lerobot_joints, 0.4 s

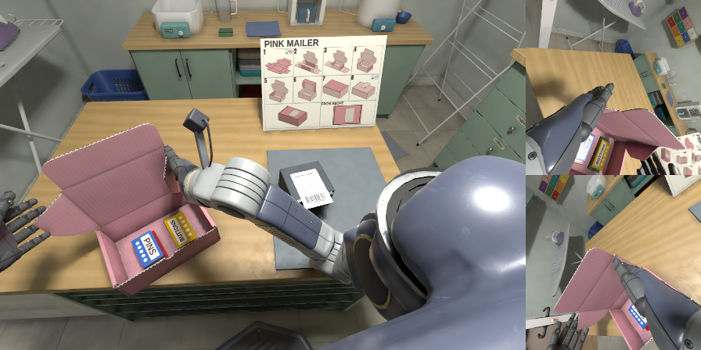R joints 24 23 -56 130 8 -84 126, 450 7 1096, 43 87 -24, 69 -49 -54, 28, tips 55 104 75, 27 142 99, 4 152 104, -18 145 97, -40 123 85. L joints 61 28 -49 120 56 -81 88, 482 151 1091, 29 -92 -24, -76 -38 53, 30, tips 56 -104 74, 27 -144 97, 5 -154 102, -17 -146 97, -40 -122 85. Torso joints 617. Base. Head -32 52. Camera 96 -39 1471, 52 -33 -79, -53 -85 0
{"right_j1.pos": 24.3, "right_j2.pos": 23.1, "right_j3.pos": -56.3, "right_j4.pos": 130.0, "right_j5.pos": 8.2, "right_j6.pos": -83.5, "right_j7.pos": 125.8, "right_grip.pos": 29, "right_thumb_x.pos": 55.4, "right_thumb_y.pos": 103.9, "right_thumb_z.pos": 74.6, "right_index_x.pos": 26.7, "right_index_y.pos": 141.9, "right_index_z.pos": 99.1, "right_middle_x.pos": 4.2, "right_middle_y.pos": 151.7, "right_middle_z.pos": 103.6, "right_ring_x.pos": -18.0, "right_ring_y.pos": 144.6, "right_ring_z.pos": 97.2, "right_little_x.pos": -40.0, "right_little_y.pos": 123.0, "right_little_z.pos": 85.3, "left_j1.pos": 61.2, "left_j2.pos": 27.6, "left_j3.pos": -48.7, "left_j4.pos": 120.2, "left_j5.pos": 55.7, "left_j6.pos": -81.0, "left_j7.pos": 87.6, "left_grip.pos": 31, "left_thumb_x.pos": 55.9, "left_thumb_y.pos": -104.0, "left_thumb_z.pos": 74.1, "left_index_x.pos": 26.7, "left_index_y.pos": -143.7, "left_index_z.pos": 96.6, "left_middle_x.pos": 4.7, "left_middle_y.pos": -153.7, "left_middle_z.pos": 101.6, "left_ring_x.pos": -17.1, "left_ring_y.pos": -145.6, "left_ring_z.pos": 96.8, "left_little_x.pos": -40.0, "left_little_y.pos": -122.4, "left_little_z.pos": 85.1, "t1.pos": 617.0, "forward.pos": 0.0, "left.pos": 0.0, "turn_left.pos": 0.0, "pan.pos": -32.1, "tilt.pos": 51.9}

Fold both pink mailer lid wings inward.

{"right_j1.pos": 24.4, "right_j2.pos": 22.9, "right_j3.pos": -56.4, "right_j4.pos": 129.9, "right_j5.pos": 8.6, "right_j6.pos": -83.1, "right_j7.pos": 125.6, "right_grip.pos": 29, "right_thumb_x.pos": 55.3, "right_thumb_y.pos": 103.6, "right_thumb_z.pos": 74.3, "right_index_x.pos": 26.7, "right_index_y.pos": 141.9, "right_index_z.pos": 97.1, "right_middle_x.pos": 4.2, "right_middle_y.pos": 152.7, "right_middle_z.pos": 102.6, "right_ring_x.pos": -18.0, "right_ring_y.pos": 144.4, "right_ring_z.pos": 97.3, "right_little_x.pos": -40.0, "right_little_y.pos": 123.0, "right_little_z.pos": 85.3, "left_j1.pos": 61.4, "left_j2.pos": 26.7, "left_j3.pos": -48.9, "left_j4.pos": 120.8, "left_j5.pos": 55.7, "left_j6.pos": -81.3, "left_j7.pos": 87.7, "left_grip.pos": 31, "left_thumb_x.pos": 55.9, "left_thumb_y.pos": -104.4, "left_thumb_z.pos": 74.2, "left_index_x.pos": 26.6, "left_index_y.pos": -144.2, "left_index_z.pos": 95.9, "left_middle_x.pos": 4.8, "left_middle_y.pos": -153.9, "left_middle_z.pos": 101.4, "left_ring_x.pos": -19.9, "left_ring_y.pos": -141.7, "left_ring_z.pos": 100.6, "left_little_x.pos": -40.0, "left_little_y.pos": -122.0, "left_little_z.pos": 85.5, "t1.pos": 616.9, "forward.pos": 0.0, "left.pos": 0.0, "turn_left.pos": 0.0, "pan.pos": -32.0, "tilt.pos": 51.9}
